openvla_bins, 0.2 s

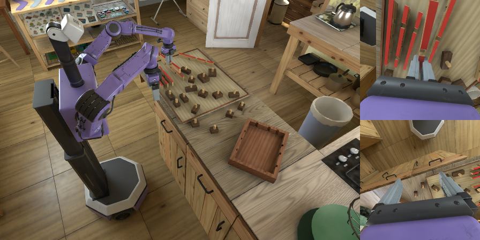R -130 -141 1095, 1 66 75, -34 -71 62, 94. L -78 -418 1601, 1 66 75, 78 -47 41, 11. Base. Camera 1067, 0 -66 -75

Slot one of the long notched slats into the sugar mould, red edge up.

128 128 128 128 128 128 255 126 125 119 128 111 107 0 128 128 128
